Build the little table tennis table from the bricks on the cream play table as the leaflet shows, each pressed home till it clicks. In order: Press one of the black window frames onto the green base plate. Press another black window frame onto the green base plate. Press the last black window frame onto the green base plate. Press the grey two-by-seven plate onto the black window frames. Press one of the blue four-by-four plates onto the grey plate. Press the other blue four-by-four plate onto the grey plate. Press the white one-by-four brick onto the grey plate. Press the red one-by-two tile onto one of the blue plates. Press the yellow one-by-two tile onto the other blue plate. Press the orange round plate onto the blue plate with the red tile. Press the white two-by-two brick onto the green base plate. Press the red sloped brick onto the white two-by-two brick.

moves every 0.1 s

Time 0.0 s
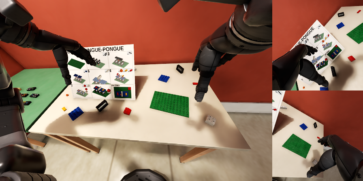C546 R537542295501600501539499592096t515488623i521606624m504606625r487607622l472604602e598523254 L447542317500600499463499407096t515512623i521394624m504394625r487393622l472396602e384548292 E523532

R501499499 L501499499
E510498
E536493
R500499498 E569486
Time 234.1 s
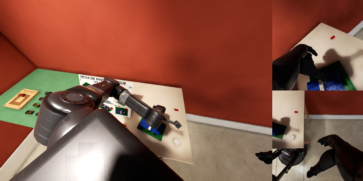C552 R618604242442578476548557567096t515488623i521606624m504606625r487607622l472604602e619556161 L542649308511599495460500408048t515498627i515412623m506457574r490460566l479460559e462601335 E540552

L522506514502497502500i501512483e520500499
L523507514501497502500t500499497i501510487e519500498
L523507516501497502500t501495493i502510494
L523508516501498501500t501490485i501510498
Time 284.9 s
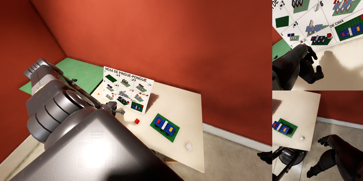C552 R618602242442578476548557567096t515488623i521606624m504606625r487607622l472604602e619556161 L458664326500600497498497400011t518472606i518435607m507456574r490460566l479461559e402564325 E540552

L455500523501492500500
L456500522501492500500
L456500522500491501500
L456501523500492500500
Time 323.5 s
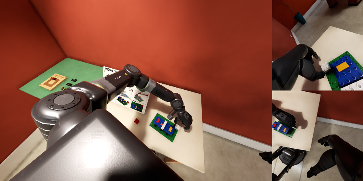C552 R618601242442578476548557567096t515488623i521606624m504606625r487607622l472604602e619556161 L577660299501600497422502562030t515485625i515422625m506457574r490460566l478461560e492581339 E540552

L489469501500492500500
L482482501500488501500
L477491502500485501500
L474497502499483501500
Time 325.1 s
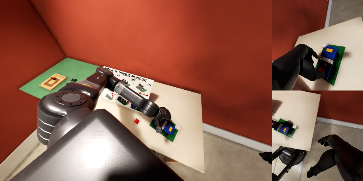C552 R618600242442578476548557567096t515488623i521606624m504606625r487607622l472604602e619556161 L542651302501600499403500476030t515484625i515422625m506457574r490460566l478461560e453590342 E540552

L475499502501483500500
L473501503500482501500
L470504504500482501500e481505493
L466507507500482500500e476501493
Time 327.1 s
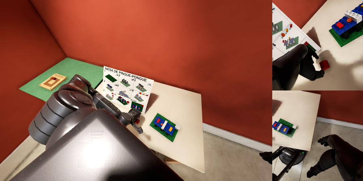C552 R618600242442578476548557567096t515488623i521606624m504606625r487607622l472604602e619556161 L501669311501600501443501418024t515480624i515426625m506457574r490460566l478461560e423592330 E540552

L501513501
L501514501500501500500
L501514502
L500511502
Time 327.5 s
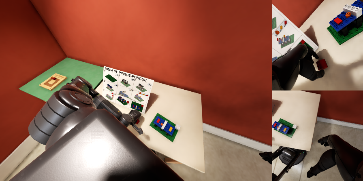C552 R618600242442578476548557567096t515488623i521606624m504606625r487607622l472604602e619556161 L501675312501600501443501418026t515482625i515425625m506457574r490460566l478461560e424595329 E540552

L500508501
hold
hold
hold
Lt500495500i500505500
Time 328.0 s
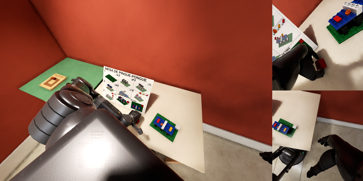C552 R618600242442578476548557567096t515488623i521606624m504606625r487607622l472604602e619556161 L501676312501600501443501418026t515482625i515425625m506457574r490460566l478461560e425596329 E540552

hold
Lt500495500i500506500
Lt500495500i500506500
Lt500495500i500506500
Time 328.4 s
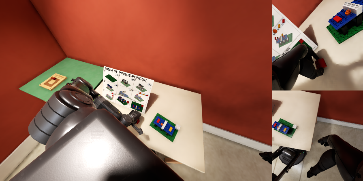C552 R618600242442578476548557567096t515488623i521606624m504606625r487607622l472604602e619556161 L501676312501600501443501418017t515476625i515431626m506457574r490460566l478461560e425596329 E540552

Lt500498500i500503500
Lt501488497i502512497m500500499r500500499l501500499
Lt502476492i504524491m500500497r500500497l501500497
Lt503468487i505532486
Li505531487m500500497r500500497l501500497
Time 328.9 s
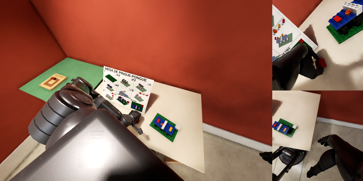C552 R618600242442578476548557567096t515488623i521606624m504606625r487607622l472604602e619556161 L501676312501600501443501418014t515474624i516433625m506457572r490460564l479460558e425595329 E540552

Lt503468488i504531487m500500497r500500497
Lm500500497l500500498
Lt504468488m500500497r500500497l500500498
hold
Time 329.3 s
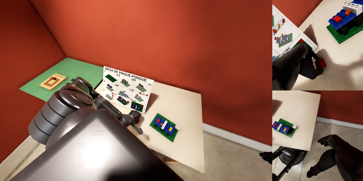C552 R618600242442578476548557567096t515488623i521606624m504606625r487607622l472604602e619556161 L501676312501600501443501418013t515474624i515434625m507457567r490460560l479460554e425596329 E540552

Lm500500497r500499497l500499498
L500499500
L500494499m500500497r500499498l500499498
L500487498
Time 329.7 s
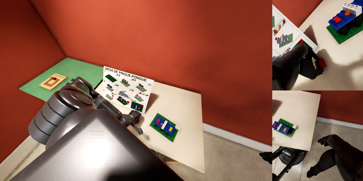C552 R618600242442578476548557567096t515488623i521606624m504606625r487607622l472604602e619556161 L501675311501600501443501418013t515474624i515434625m507457564r490459557l478459552e425595329 E540552

L501478498
L501472497m500499499r500499499l500499499e499491505
L503467497e501490507
L506466496500501500500
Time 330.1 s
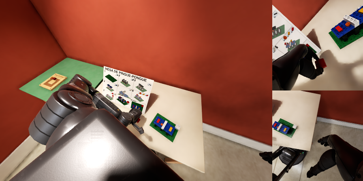C552 R618600242442578476548557567096t515488623i521606624m504606625r487607622l472604602e619556161 L502663310502600501443502418014t515474624i515434625m507456563r490459556l478458551e424592330 E540552

L514470496500505500500m500499500r499498499
L521477495500509501500
L528482494499513501500
L532485493499516501500
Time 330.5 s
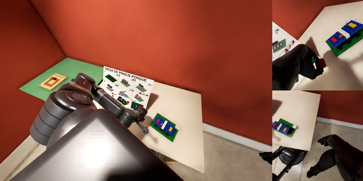C552 R618600242442578476548557567096t515488623i521606624m504606625r487607622l472604602e619556161 L510655308501600501434501425014t515474624i515434625m507455563r490457556l478458551e429592333 E540552

L535487493499517500500
L536489493500516500500e530502511
L536488493500516500500
L536488493499516500500
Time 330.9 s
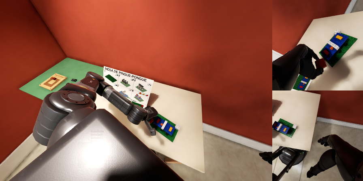C552 R618600242442578476548557567096t515488623i521606624m504606625r487607622l472604602e619556161 L526650305500600500417500444014t515474624i515434625m507455563r490457556l478458551e440593337 E540552

L533491494499516500500
L530493495500517500500
L526497497500518500500
L524499499499518499500
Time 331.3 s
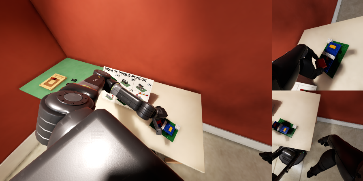C552 R618601242442578476548557567096t515488623i521606624m504606625r487607622l472604602e619556161 L537648303499600500407499463014t515474624i515434625m507455563r490457556l478458551e450592340 E540552

L523501500499518499500e516489508
L524501499500518499500e519488508
L524501499500518499500
L524501498499518499500
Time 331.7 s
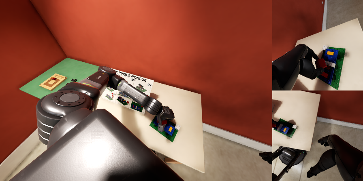C552 R618601242442578476548557567096t515488623i521606624m504606625r487607622l472604602e619556161 L548649302500600499400500490014t515474624i515434625m507455563r490457556l478458551e458588343 E540552

L523501499499518500500
L523501498500518499500
L523500499500518499500
L522501499500518499500
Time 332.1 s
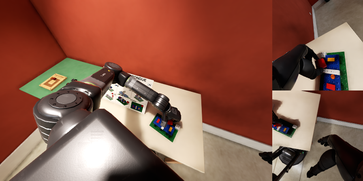C552 R618601242442578476548557567096t515488623i521606624m504606625r487607622l472604602e619556161 L558650302500600499401500516014t515474624i515434625m507455563r490457556l478458551e467583345 E540552

L522500499499518499500
L522500499499517500500
L522500499500517500500
L522500499500518499500
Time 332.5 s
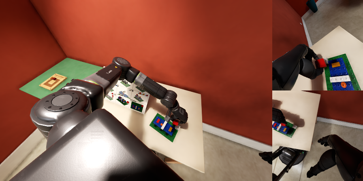C552 R618601242442578476548557567096t515488623i521606624m504606625r487607622l472604602e619556161 L566650301500600499407500537014t515474624i515434625m507455563r490457556l478458551e479577346 E540552

L522501499500518499500e532485496
L522503499500517499500e530492493
L517511498500513499500e523505490
L512519497500508499500e515515489
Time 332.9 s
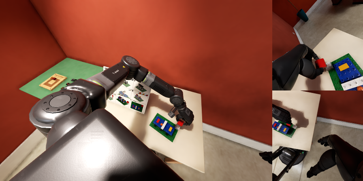C552 R618600242442578476548557567096t515488623i521606624m504606625r487607622l472604602e618556161 L575652301500600499418501557014t515474624i515434625m507455563r490457556l478458551e490573343 E540552

L505526497e510519489
L502528498500501500500e507519490
L500524499
L500518498
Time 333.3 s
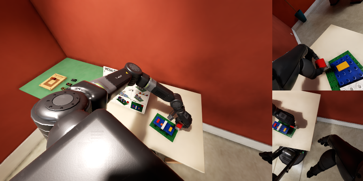C552 R618600242442578476548557567096t515488623i521606624m504606625r487607622l472604602e619556161 L577663300500600498419501559014t515474624i515434625m507455563r490457556l478458551e493581339 E540552

L499508499
hold
hold
L499499500
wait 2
L499500500
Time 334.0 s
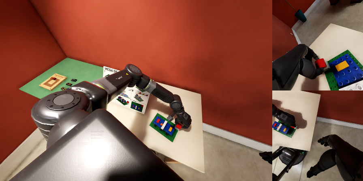C552 R618600242442578476548557567096t515488623i521606624m504606625r487607622l472604602e619556161 L578665300500600499419501559014t515474624i515434625m507455563r490457556l478458551e493582338 E540552

L499501501
L499503501500501499500
L500504500
L500504500
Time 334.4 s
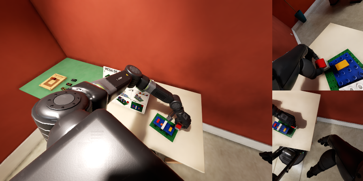C552 R618600242442578476548557567096t515488623i521606624m504606625r487607622l472604602e619556161 L578667300501600499420502560014t515474624i515434625m507455563r490457556l478458551e493584338 E540552

L500503501t505467487
L499502501
L498501500501500499500
hold
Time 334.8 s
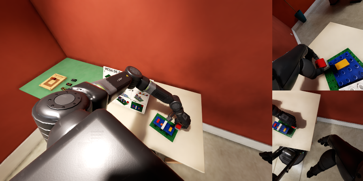C552 R618600242442578476548557567096t515488623i521606624m504606625r487607622l472604602e619556161 L578668300501600499420502560014t516474624i515434625m507455563r490457556l478458551e493585337 E540552

hold
hold
hold
hold
L500502500500502500500
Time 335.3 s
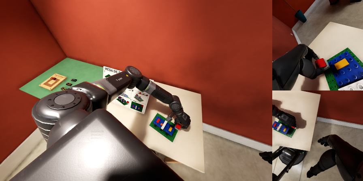C552 R618600242442578476548557567096t515488623i521606624m504606625r487607622l472604602e619556161 L578668300502600499420502560014t516474624i515434625m507455563r490457556l478458551e493584337 E540552

L500505500500503500500
L499507500
L498507500
L498508500t503468487
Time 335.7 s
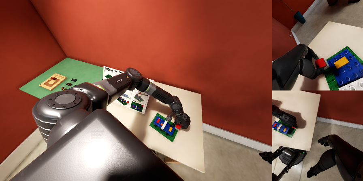C552 R618600242442578476548557567096t515488623i521606624m504606625r487607622l472604602e619556161 L579670300502600499422502562014t516473624i515434625m507455563r490457556l478458551e494586336 E540552

L498507500
L498507500
L498508500
L498508501
L498509501
hold
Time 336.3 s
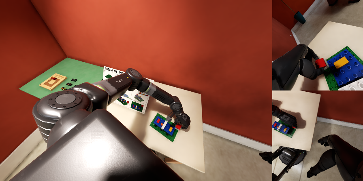C552 R618600242442578476548557567096t515488623i521606624m504606625r487607622l472604602e619556162 L579670300502600499421502562014t516474624i515434625m507455563r490457556l478458551e494587336 E540552

hold
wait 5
R500498502 L498502501t501483495i503516495
L497504501t499500500i500501500
Lt500501500i500499500
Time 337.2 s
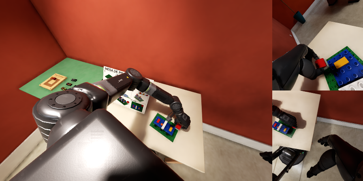C552 R618600242442578476548557567096t515488623i521606624m504606625r487607622l472604602e619556161 L579670300502600500422502562016t516475624i515434625m507455563r490457556l478458551e494587336 E540552

Lt500501500i500499500
Lt500501500i500499500
Lt500503500i500498500
Lt500508500i500492500m500501504r500501504l500501503
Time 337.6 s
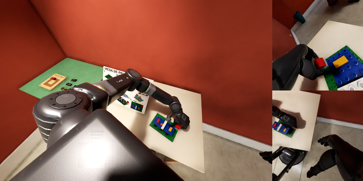C552 R618600242442578476548557567096t515488623i521606624m504606625r487607622l472604602e619556161 L578672300501600499421502562019t516477624i515430625m507455563r490457556l478458551e493587336 E540552

R498499499 Lt499508500i500488500m500500506
Li500493500m500500506r500502507l501502506
Li500498500m500500506l500501503
Lm500501505r500499503l500500503
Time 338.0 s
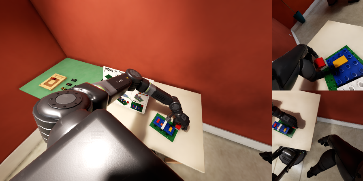C552 R618600242442578476548557567096t515488623i521606624m504606625r487607622l472604602e619556161 L578672300501600499421501562031t515485624i515421625m507455570r490459563l478460556e493587336 E540552

Lr500500502l500500502
Lr500500502
L499498499m500500501
Lr500501501l501500501
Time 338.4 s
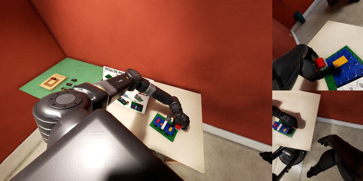C552 R618600242442578476548557567096t515488623i521606624m504606625r487607622l472604602e619556161 L578671300501600499421502562031t515485624i515421625m507456574r490459565l478460558e493587336 E540552

Lr500501501
hold
Ll500501501
hold
L498496500t500506500i500494500
L499490500t500511500i500489500
L499483500t500516500i500484500
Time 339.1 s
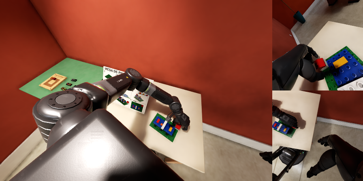C552 R618600242442578476548557567096t515488623i521606624m504606625r487607622l472604602e619556161 L578671300501600499421502562036t515488624i515418625m507456574r490460566l478461560e493586336 E540552

L500476500t500516500i500487500
L500471500t500515499i500485498
L500466500t500511499i500489498e500478510
L497467501500499500500e498478510
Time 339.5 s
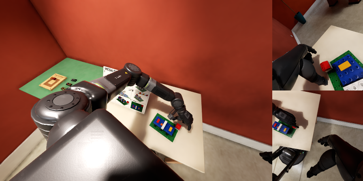C552 R618600242442578476548557567096t515488623i521606624m504606625r487607622l472604602e619556161 L578659300502600500421502562069t515510623i515396624m507456574r490460566l478461560e492580340 E540552

L494470501500495500500e496478510
L489476500499491501500e490478511
L483482501499486501500e486482511
L479486501500483501500
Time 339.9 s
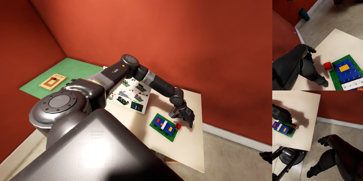C552 R618600242442578476548557567096t515488623i521606624m504606625r487607622l472604602e618556161 L574650301501600499415501552072t515512623i515394624m507456574r490460566l478461560e488571344 E540552

L477486501500482500500
L477487501500482500500
L477488501499482500500
L478488501499482501500
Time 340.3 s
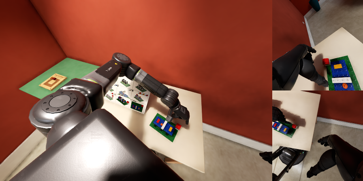C552 R618600242442578476548557567096t515488623i521606624m504606625r487607622l472604602e619556161 L566644301501600499404501530072t515512623i515394624m507456574r490460566l478461560e478572347 E540552

L478488502500482501500
L478487502500482500500
L477487502500482500500
L478487502500482501500e484503501
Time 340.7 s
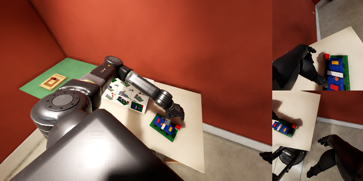C552 R618600242442578476548557567096t515488623i521606624m504606625r487607622l472604602e619556161 L557640302501600499400501505072t515512623i515394624m507456574r490460566l478461560e468576348 E540552

L479488502500482501500
L480488502500483500500
L481490502500485500500
L484491502500487501500
